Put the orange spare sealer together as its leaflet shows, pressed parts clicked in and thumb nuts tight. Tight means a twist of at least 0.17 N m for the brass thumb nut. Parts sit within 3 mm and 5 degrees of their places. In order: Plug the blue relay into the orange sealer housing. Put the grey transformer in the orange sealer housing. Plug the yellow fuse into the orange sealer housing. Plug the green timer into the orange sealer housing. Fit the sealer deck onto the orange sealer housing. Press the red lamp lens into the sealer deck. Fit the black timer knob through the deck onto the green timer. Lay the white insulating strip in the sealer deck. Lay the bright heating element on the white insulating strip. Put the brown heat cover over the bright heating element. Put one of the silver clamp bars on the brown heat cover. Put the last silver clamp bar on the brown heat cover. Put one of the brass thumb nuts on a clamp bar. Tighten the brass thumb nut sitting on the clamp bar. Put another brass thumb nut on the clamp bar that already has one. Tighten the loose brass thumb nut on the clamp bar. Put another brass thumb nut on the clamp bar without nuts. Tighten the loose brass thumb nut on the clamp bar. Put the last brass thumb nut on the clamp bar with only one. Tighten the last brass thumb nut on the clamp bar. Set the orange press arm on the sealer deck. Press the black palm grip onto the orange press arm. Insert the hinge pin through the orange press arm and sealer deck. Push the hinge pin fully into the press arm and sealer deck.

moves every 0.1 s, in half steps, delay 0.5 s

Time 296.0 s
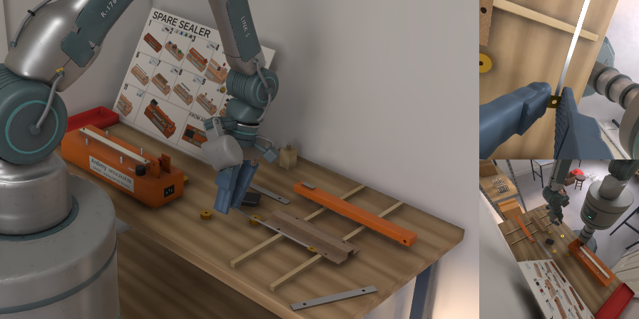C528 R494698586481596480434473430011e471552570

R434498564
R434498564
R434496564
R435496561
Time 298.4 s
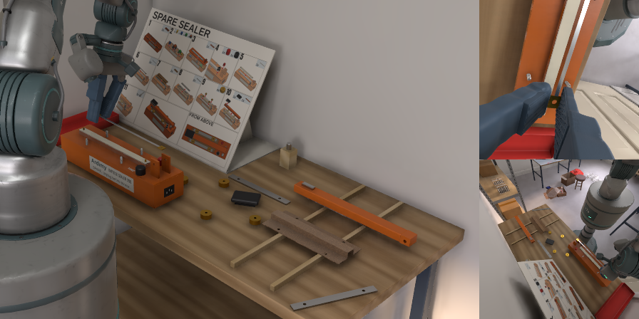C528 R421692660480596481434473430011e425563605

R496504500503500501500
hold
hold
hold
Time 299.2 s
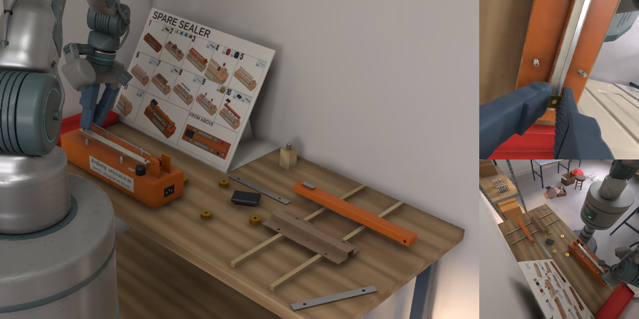C528 R417698664479596483434473429011e424567608

hold
R498498497
R493498500
R488500503
R484500505
R486500504
R486500504500500500500
R491504501
R494506499
R499504498
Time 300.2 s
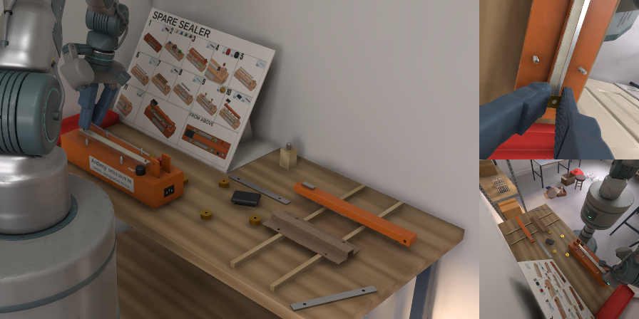C528 R416698664479596483434473429011e423568609

hold
R501498497
hold
hold
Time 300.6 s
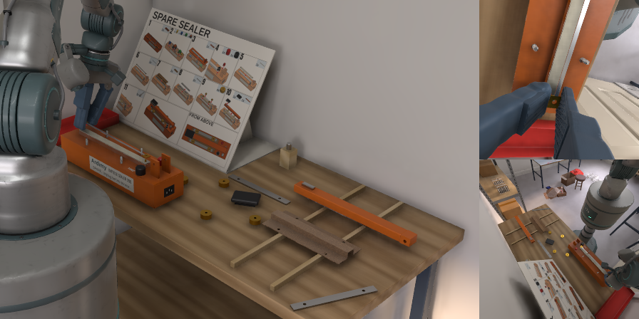C528 R413699666480596482434473429011e422570610

hold
R499498498
R499500498
hold
R498502497
R498502497
R499502498
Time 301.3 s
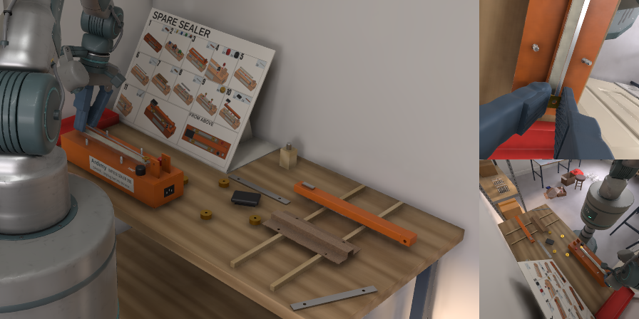C528 R413700666479596482434473429011e422570610

R501500497
R501502497
hold
hold
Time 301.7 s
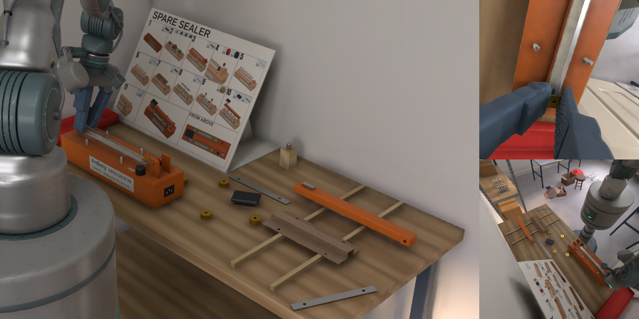C528 R413701666479596482434473429011e422570610

hold
R501498497
hold
R501500497
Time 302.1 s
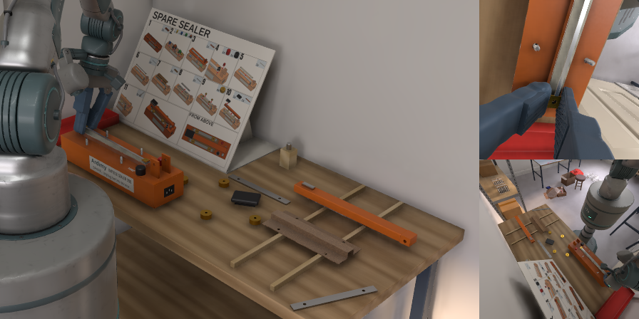C528 R413702666479596482434473429011e422571611

hold
hold
R501498497500500500507
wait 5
R499490496
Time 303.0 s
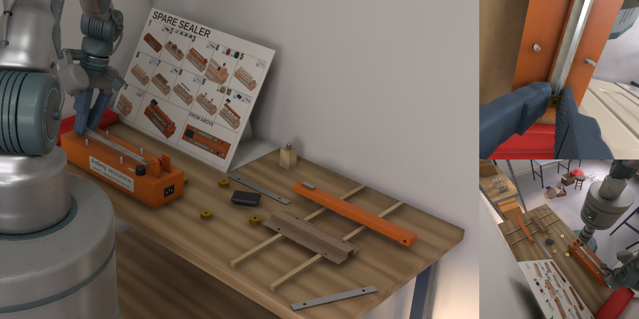C528 R413702666479596482434473430016e422571611

R502482492500500500503
R512474482
R528474470
R548480452
R564492437499500498500
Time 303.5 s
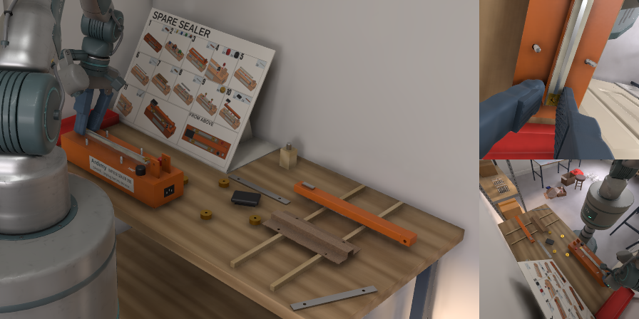C528 R413702666479596482434473430018e422571611

R571498430
R573498429
R573498429
R571496430498498497500
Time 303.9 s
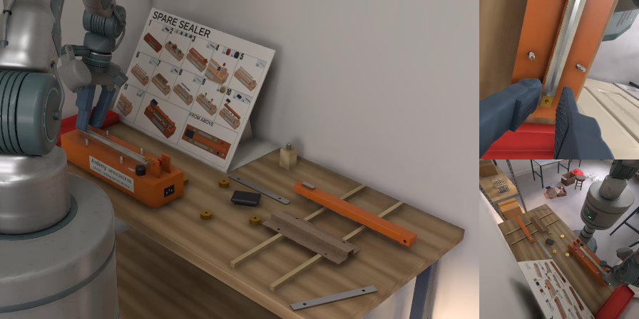C528 R417698662479596482434473430021e425565607

R570498428
R568498432
R555504445497500499500
R538508463
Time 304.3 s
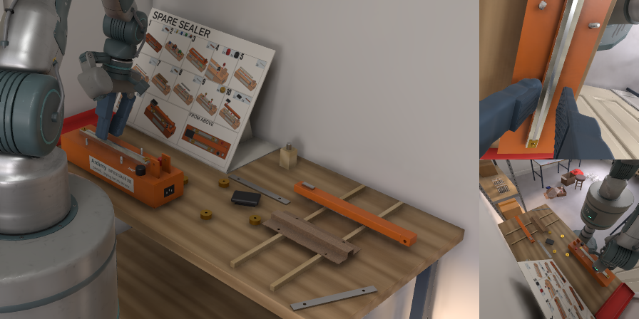C528 R432698648480596482434473430021e433560601

R520510483
R507508493
hold
hold
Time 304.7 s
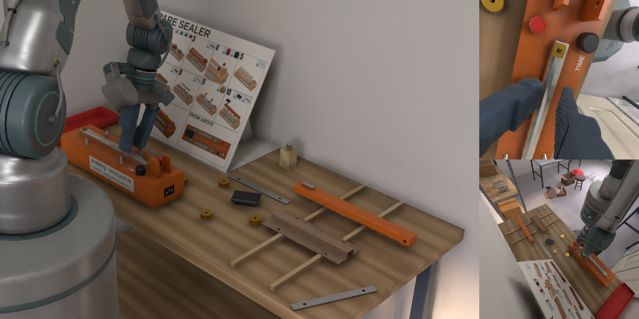C528 R446698634481596481434473429021e442556596

hold
R501500497
R500502496
R500502496
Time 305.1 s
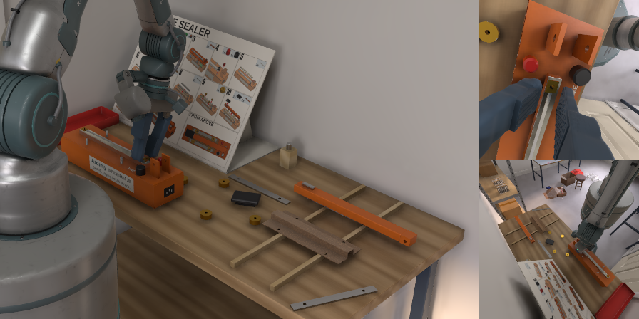C528 R450700631481596480435472430021e444558596

R498502497
hold
R499498498500500500496
hold
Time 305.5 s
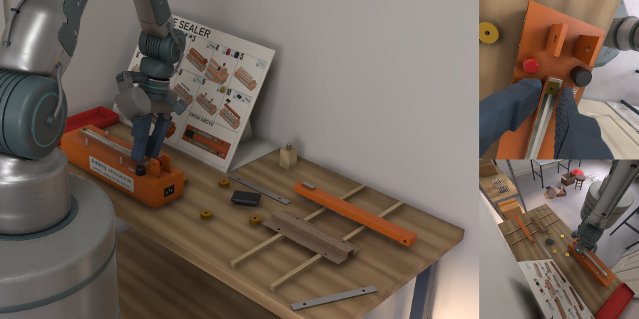C528 R450701631481596480434473430021e444558596

hold
hold
hold
hold
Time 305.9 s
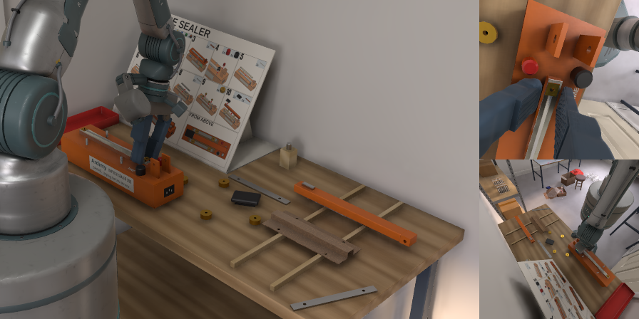C528 R450701631481596480434472430020e444558596

R501498497502500499497
hold
R500498496500500500507
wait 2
R499496498
hold
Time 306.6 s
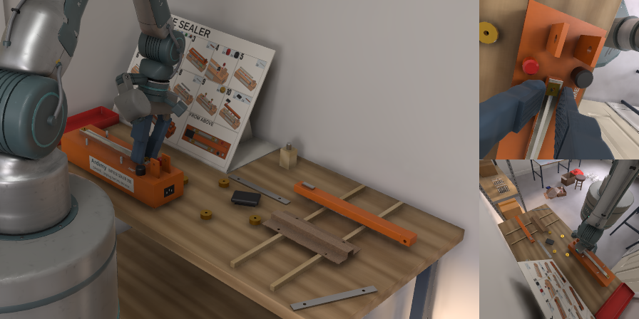C528 R450701631481596481434473430014e444558596

hold
R501498497
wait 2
R499488498
R499476498500500500505
R499466498
R502460496500500500504
R512456490502500499500
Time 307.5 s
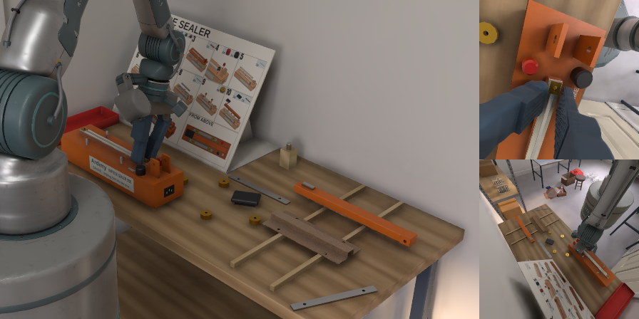C528 R450701631481596480434473430014e444558596

R528458480
R553472468502500499500
R577488460502502496503
R587498453502502496500
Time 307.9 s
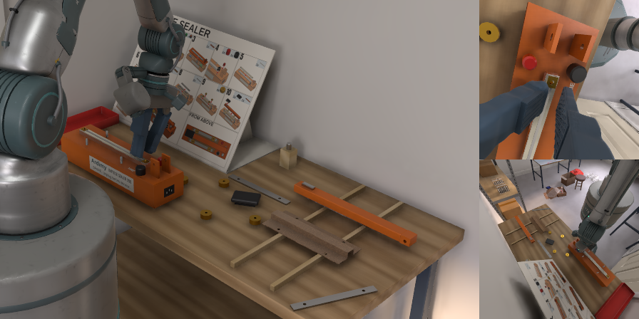C528 R450695631481596480434473430019e442555593

R587498450504500495506
R585498450504500495500
R585496451504500495500
R587498454504500495500
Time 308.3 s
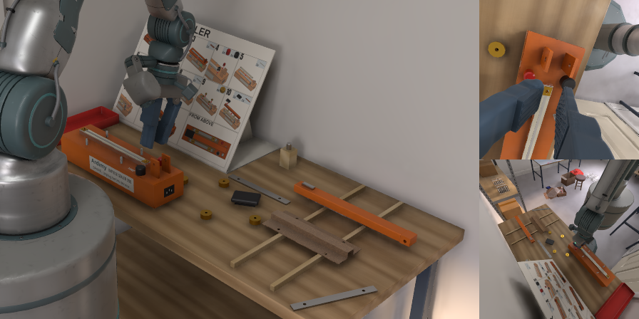C528 R460690625482597482434475430018e447550587

R587498453504500495505
R587498453
R586500452502502496500
R583508451502502496500
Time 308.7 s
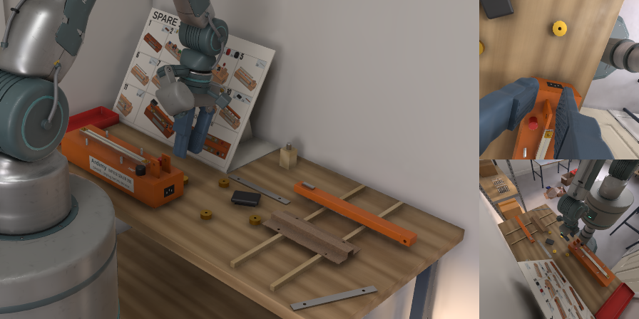C528 R478690616484598485433478429024e456549580

R582516449
R580522449
R580526449
R578526450
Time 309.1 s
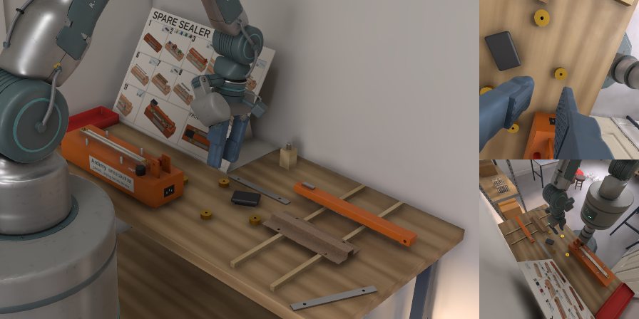C528 R496690606486598487432481429029e465550574

R578526451
R579524452
R576526452
R567530459
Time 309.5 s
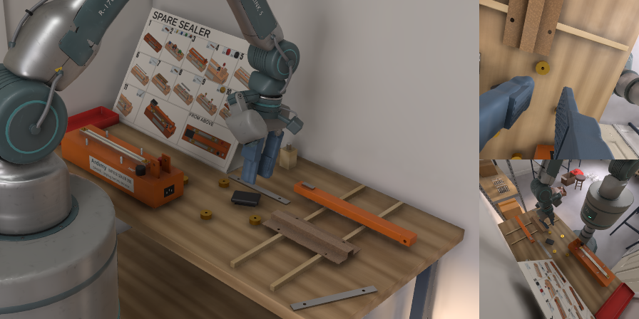C528 R513695596486598488431482430029e475555569

R551536468
R528538484
R509536496
R498528501
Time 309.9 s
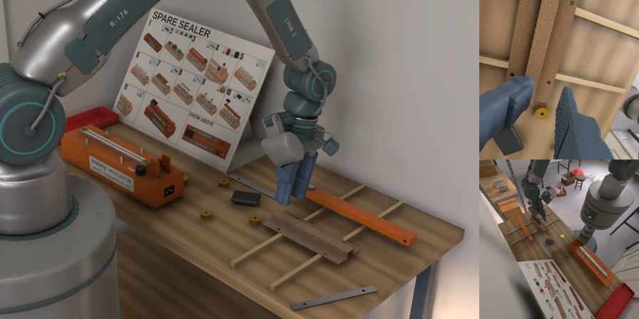C528 R528700587487598488431482430029e483561565

R498518501
hold
R497500500
hold
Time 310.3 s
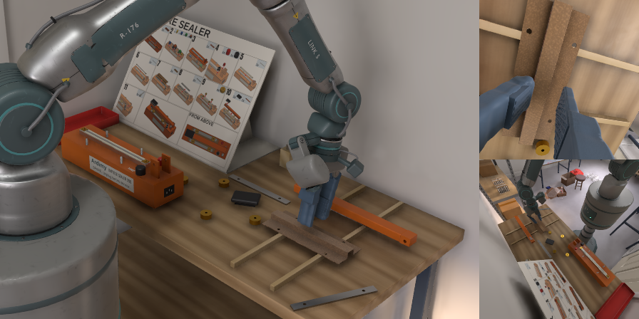C528 R537708582487598488431482430029e492570563

hold
hold
hold
hold
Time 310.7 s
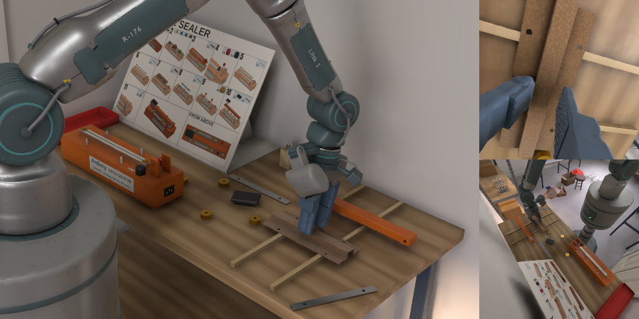C528 R537711582487598488431482430029e493572563

R497498502
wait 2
R497496500
hold
R497500500
R500506500
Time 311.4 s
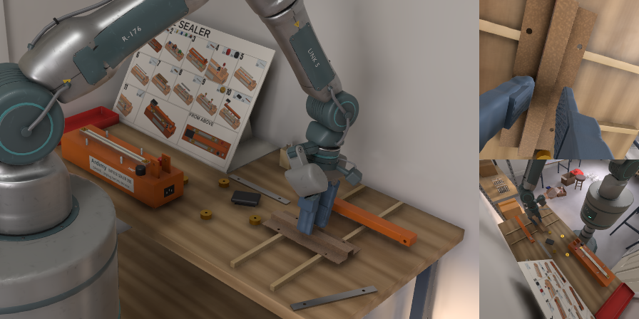C528 R537711582487598488431482430029e493572564

R503510500
R504514502
R502516503
R500512503
R501506502
R500500500
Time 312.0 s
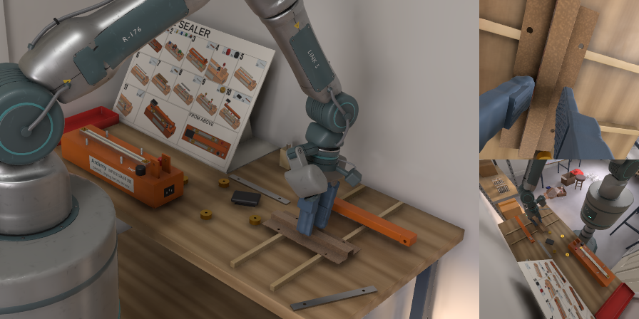C528 R537712582487598488431482430029e494573564

hold
hold
R497498500500500500496
hold
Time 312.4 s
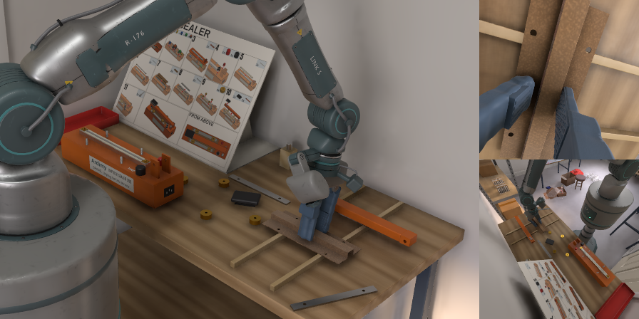C528 R538715583487598488431482430029e495576565

R497498500500500500491
hold
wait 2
R497498500500500500493
hold
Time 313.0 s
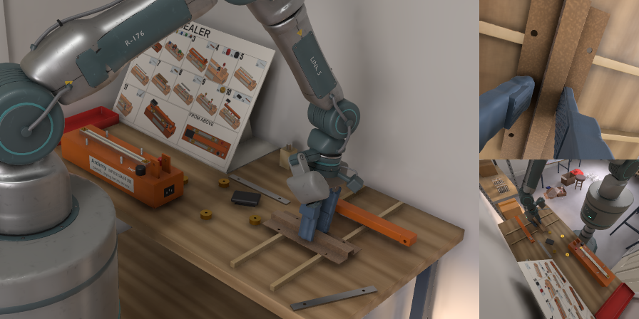C528 R538715583487598488431482429020e495576565

hold
hold
R497498500500500500490
hold
hold
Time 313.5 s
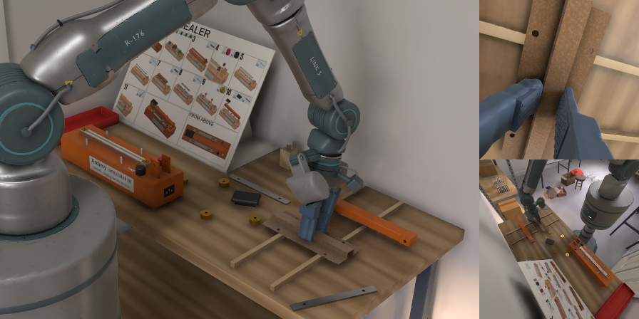C528 R538715583487598488431482429019e495576565

hold
R497486500
R497472500
R495452504
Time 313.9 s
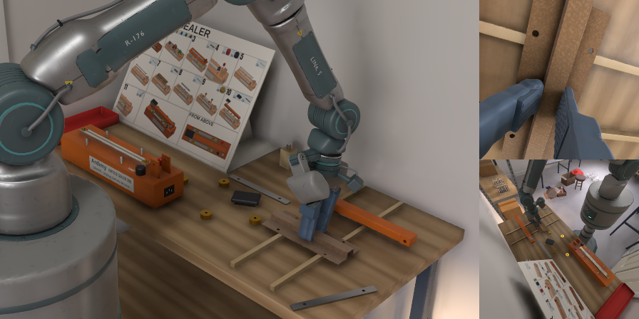C528 R538715583487598488431482429019e495576565

R487442510
R467442525
R448446540500498500500
R435448550
R431450555
R430452553
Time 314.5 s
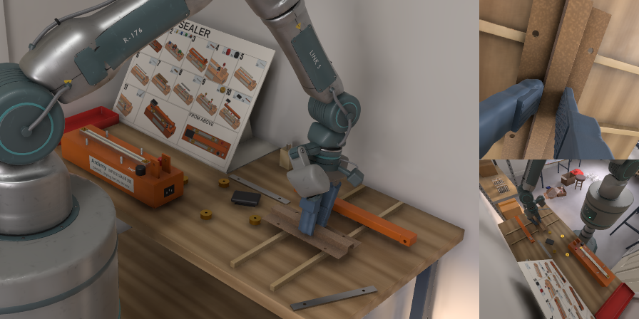C528 R538709583487598488431482429019e492570564

R430456553
R428460551
R425468549500498500500
R418480547
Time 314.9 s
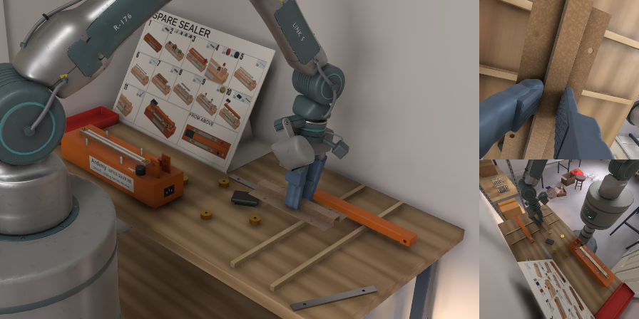C528 R527698592488599488432483429019e482560567

R415490546
R416496545
R415498543
R414498541
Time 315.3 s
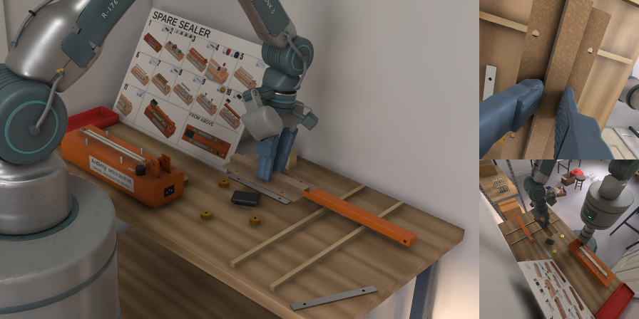C528 R513690603488598487432483429019e471553572

R412496543
R413496544
R412500543
R414500541
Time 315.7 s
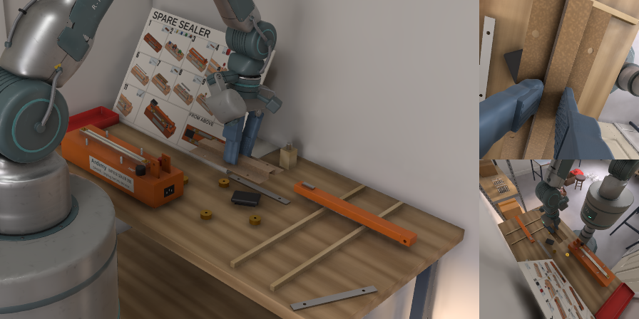C528 R496688613489599487432483428019e461550577

R414498541
R415496540
R415496540
R416498542
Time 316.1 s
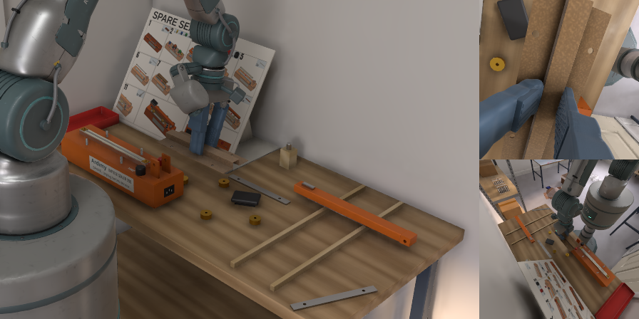C528 R478688622489599487432483428019e452549582

R417500542
R421502541
R428506538
R442512533
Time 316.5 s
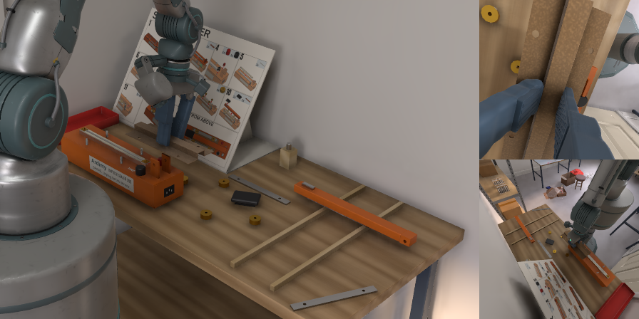C528 R460688631489599487432483428019e442549587

R453518530
R463522524
R470524517
R482520509
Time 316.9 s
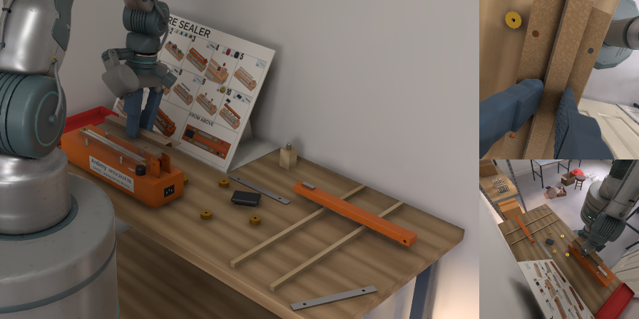C528 R443689640489599487432483428019e433551592

R494512502
R500504497
R500500497
R500498497
